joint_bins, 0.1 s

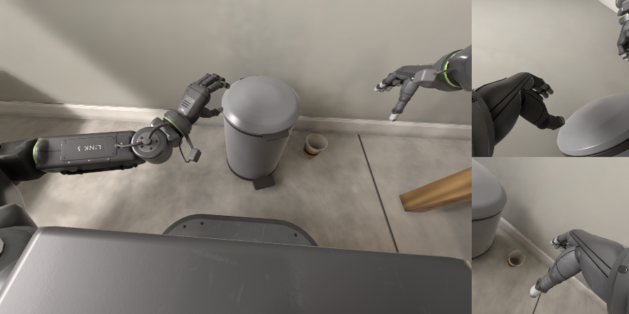R joints 49 77 -32 121 68 -80 38, 478 -339 448, 0 0 -100, 100 0 0, 81, tips 13 -10 103, 18 89 104, 3 89 105, -11 90 102, -24 88 86. L joints 60 62 -87 137 -46 -42 113, 467 64 444, 68 -56 -48, -43 22 -87, 48, tips 13 -9 104, 18 -70 106, 3 -70 105, -10 -71 102, -23 -72 92. Torso joints 107. Camera 118 4 761, 50 4 -87, 7 -100 0

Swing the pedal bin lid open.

129 128 128 128 128 127 128 255 128 128 128 128 128 128 128 128 128 128 128 128 128 128 128 123 123 123 126 111 124 133 151 128 128 128 128 128 128 128 128 128 128 128 128 128 128 128 127
